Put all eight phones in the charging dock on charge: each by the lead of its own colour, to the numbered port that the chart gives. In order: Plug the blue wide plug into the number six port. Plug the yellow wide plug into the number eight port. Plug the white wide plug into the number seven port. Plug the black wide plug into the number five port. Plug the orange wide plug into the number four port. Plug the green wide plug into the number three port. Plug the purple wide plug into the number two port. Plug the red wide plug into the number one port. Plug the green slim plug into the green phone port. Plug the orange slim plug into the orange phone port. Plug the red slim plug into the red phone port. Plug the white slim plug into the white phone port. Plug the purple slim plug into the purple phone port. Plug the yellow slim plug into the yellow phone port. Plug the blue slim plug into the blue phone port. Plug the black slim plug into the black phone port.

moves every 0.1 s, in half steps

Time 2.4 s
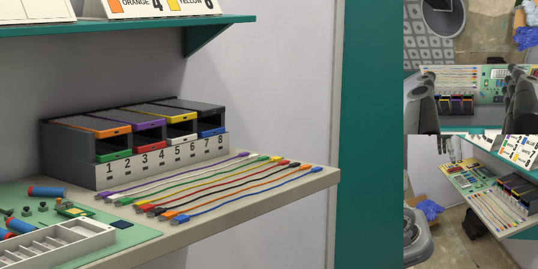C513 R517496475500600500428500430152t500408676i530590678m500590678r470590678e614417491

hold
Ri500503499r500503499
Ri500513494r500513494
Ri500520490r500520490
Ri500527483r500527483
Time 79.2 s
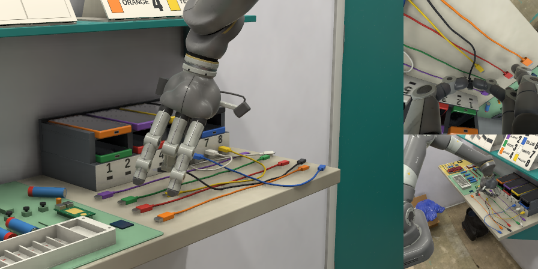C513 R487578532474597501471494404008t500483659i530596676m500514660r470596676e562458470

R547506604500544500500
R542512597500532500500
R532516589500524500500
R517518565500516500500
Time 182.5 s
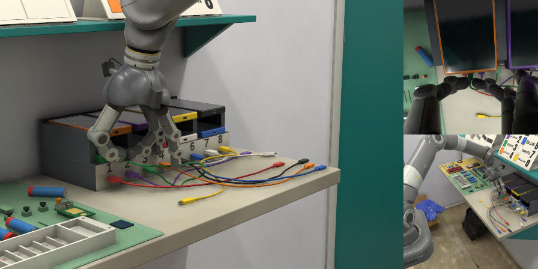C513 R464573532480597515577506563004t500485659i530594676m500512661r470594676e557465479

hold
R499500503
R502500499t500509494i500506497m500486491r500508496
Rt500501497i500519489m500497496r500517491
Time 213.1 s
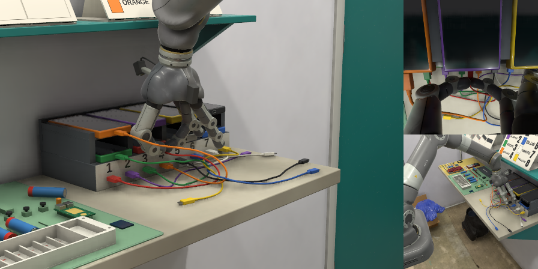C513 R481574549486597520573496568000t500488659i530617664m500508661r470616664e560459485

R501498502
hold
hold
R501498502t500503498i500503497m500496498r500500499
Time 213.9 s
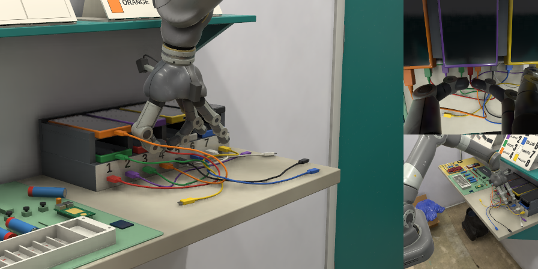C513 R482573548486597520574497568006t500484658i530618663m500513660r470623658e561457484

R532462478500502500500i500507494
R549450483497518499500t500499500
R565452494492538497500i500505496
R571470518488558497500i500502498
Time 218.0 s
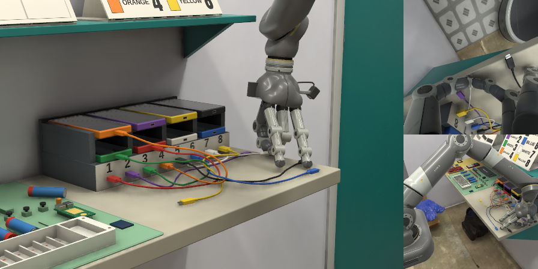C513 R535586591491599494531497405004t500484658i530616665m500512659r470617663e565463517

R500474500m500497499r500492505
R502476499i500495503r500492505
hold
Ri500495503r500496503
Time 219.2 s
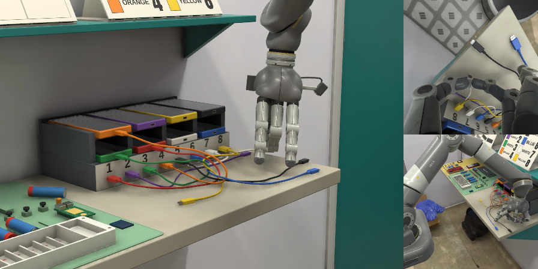C513 R535582581490599493498493400004t500484658i530607670m500512659r470606671e565457506

R496502450493548499500
R497502451493546499500
R497502458493544499500
R497502458493542499500
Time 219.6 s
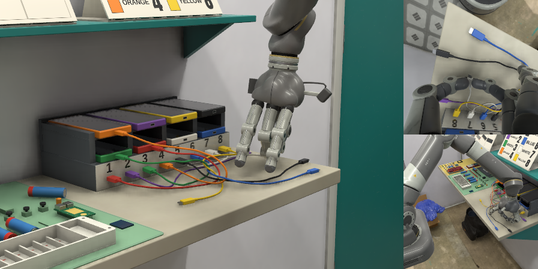C513 R534583569488599493458488410004t500484658i530607670m500512659r470606671e565454499

R499504457494542501500
R498506460496540500500t500503498i500499501m500498500
R498512464497526499500
R497518473498512501500
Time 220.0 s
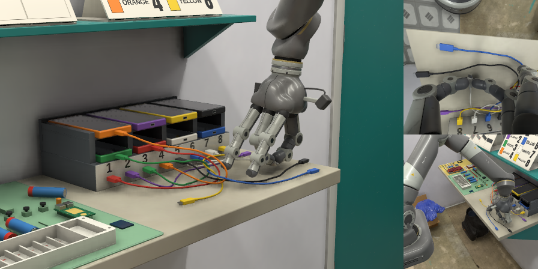C513 R533584561487599493435486425004t500484658i530606670m500512660r470606671e565452493

R500516485
R500508496i500499500m500496498
hold
hold
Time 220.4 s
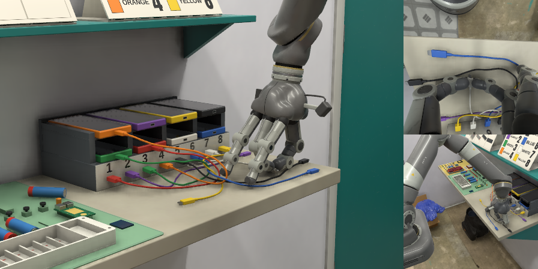C513 R533586558486599493433485427004t500485658i530605671m500512659r470606671e565453492

hold
Rt500502499i500502499m500497499r500502499
Rt500500499i500510494m500501500r500509494
Rt500497500i500517488m500504501r500516489
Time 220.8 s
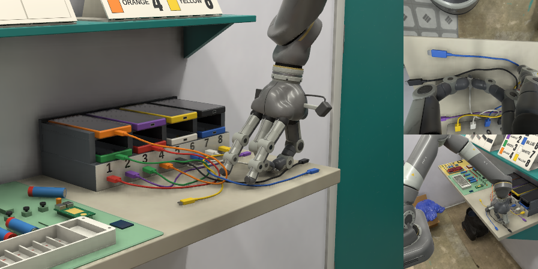C513 R533586558486599493433485427004t500484658i530608669m500512659r470608669e565453492

Rt500496500i500515488m500505501r500515488
Ri500511491m500505500r500510492
Rt500498500m500503500
Rm500501500r500505496
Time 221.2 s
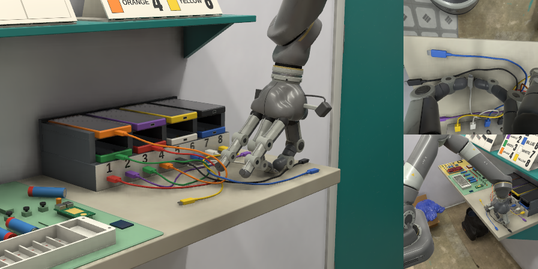C513 R533587557486599493433485427013t500481658i530625657m500517660r470622659e565453492

Rr500503497
R500498500r500501499
R500496500
R500494500
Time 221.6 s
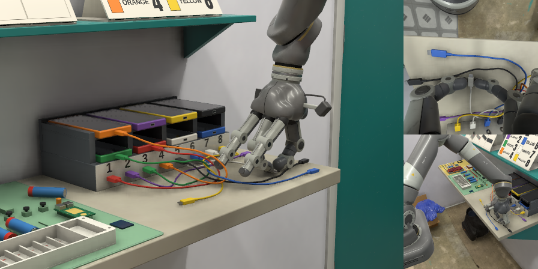C513 R533586558486599493433485427013t500481658i530625656m500517660r470625657e565452492

hold
hold
hold
hold
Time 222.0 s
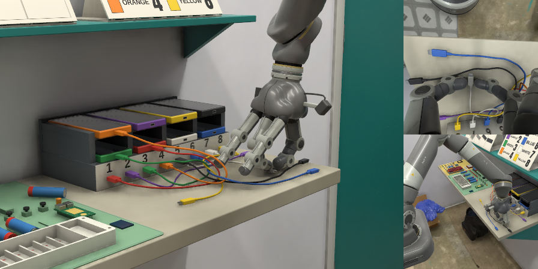C513 R533586557486599493433485427013t500481658i530625656m500517660r470625657e565452492

hold
hold
hold
hold
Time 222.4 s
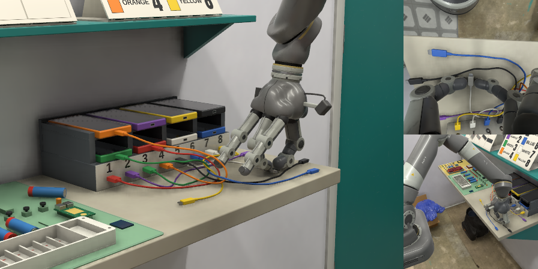C513 R533586558486599493433485427013t500481658i530625656m500517660r470625657e565452492

R495500504493500494500t500501500i500499501m500498500
R491500508486498488500t500503499i500496504m500495498r500497503
R488502512482498484500t500501499i500499501m500498499r500499500
R488502512481498482500t500503499i500497503m500496498r500498502
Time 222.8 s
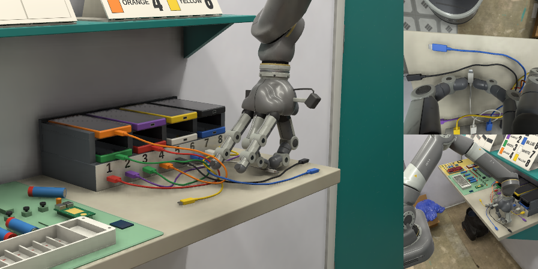C513 R531586559496598482432484428009t500482657i530623659m500514659r470622659e563457497

R490502511483498486500t500500501i500501499m500501501r500502498
R491504510486498488500t500500501i500503497
R496504506490498491500i500503497
R497504503494500496500i500503497r500503497
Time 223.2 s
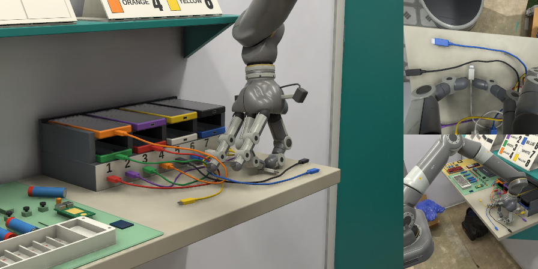C513 R530587561504596474432484429009t500483658i530622659m500515660r470622660e560464504

hold
hold
hold
hold
Rt500505500i500503497m500496500r500503498
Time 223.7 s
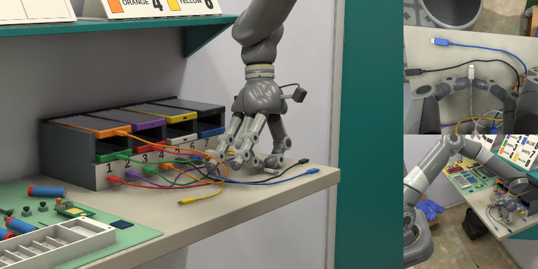C513 R529587561504596473432483429009t500483658i530622659m500515660r470622659e560464505

R501500497
Rm500495500
Rt500499500i500503497m500499499
Rt500501499i500501499m500495497r500496503
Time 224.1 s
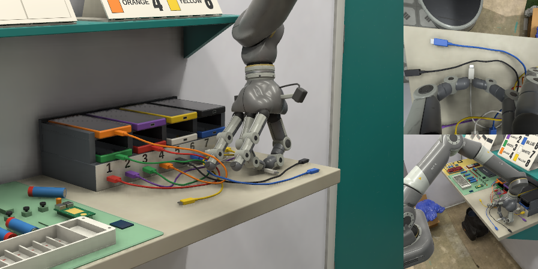C513 R529586560504596473432483429005t500485658i530621660m500513661r470624657e560464505

Ri500498502r500493506
Rt500502499i500496503r500492506
Ri500496503r500492506
Ri500497502r500492506
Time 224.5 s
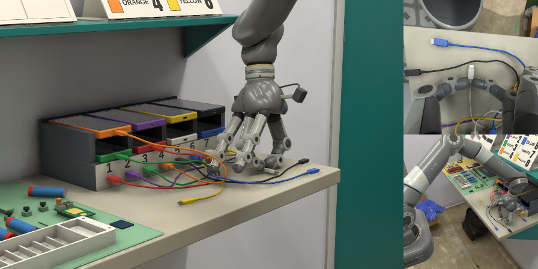C513 R529586560504596473432483429005t500485658i530615666m500513660r470616664e560464505

Rr500494505
Rt500503498m500494497r500494504
R502494499t500507496m500488494r500495503
R504484498500498500500t500511493i500502498m500482489r500495503
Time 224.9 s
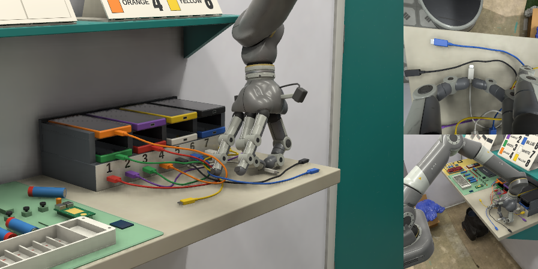C513 R530586560504596473432483429004t500485658i530610669m500513660r470609669e560463505

R507466495502486499500t500512493i500501500m500481488r500492504
R509454492504472498500i500500499r500492505
R504462494506452498500i500500499m500481488r500492504
R497478497506436499500i500496502r500494503
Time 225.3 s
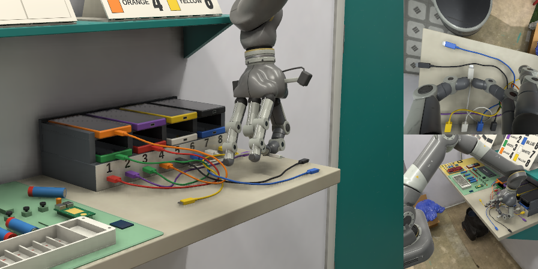C513 R531578559510597477449485415004t500485659i530609669m500512660r470600674e562459500

R490488498508428499500i500492505
R491488499509426501500i500492505r500497501
R493488499509424501500i500493504
R493488499511424500500
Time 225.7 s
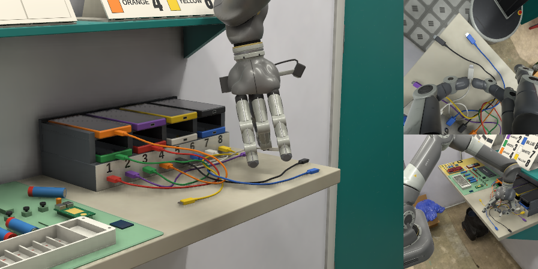C513 R530575559519598492504491401004t500485659i530601674m500512660r470595676e561457493

R492488497511426500500
R492490497509426501500
R490490498510424502500
R487490499510426502500
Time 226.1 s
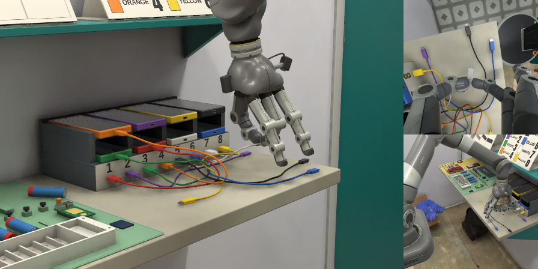C513 R528573560517598510559498419004t500484659i530599675m500512660r470595676e564453484

R482492499508426503500
R476496499505424507500t500514490i500498500m500483490
R469498498503426507500m500487494
R465498500503426507500t500513491i500498501m500491498e531466526
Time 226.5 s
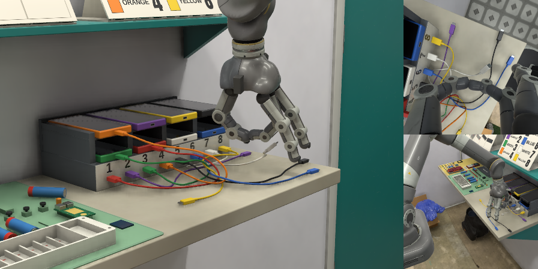C513 R522572559504598520594503466000t500486659i530597675m500504654r470595676e569447483

R461498499502426510500t500513492i500498501m500489497e533466542
R503500501500504500500m500489496
Rt500514491m500488495
hold
